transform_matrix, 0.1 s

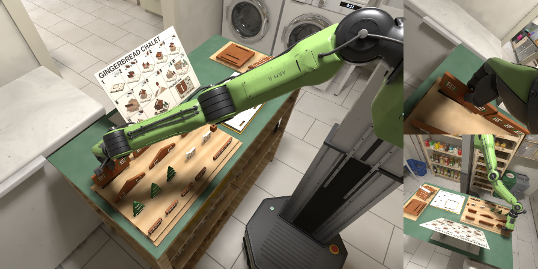R 470 -668 94, 0 0 -100, 1 -100 0, 2, tips 16 36 124, 22 54 126, 4 52 125, -12 50 121. Base. Camera 632 -133 836, -49 -39 -78, -62 79 -1
matrix: 1.000 0.013 -0.004 0.470 0.013 -1.000 -0.003 -0.668 -0.004 0.003 -1.000 0.094; gripper: 0.002; thumb: 0.016 0.036 0.124; index: 0.022 0.054 0.126; middle: 0.004 0.052 0.125; ring: -0.012 0.050 0.121
base: 0.000 0.000 0.000

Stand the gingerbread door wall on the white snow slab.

matrix: 1.000 0.013 -0.003 0.471 0.013 -1.000 -0.003 -0.667 -0.003 0.003 -1.000 0.099; gripper: 0.000; thumb: 0.016 0.057 0.116; index: 0.020 0.040 0.121; middle: 0.004 0.048 0.123; ring: -0.012 0.048 0.120
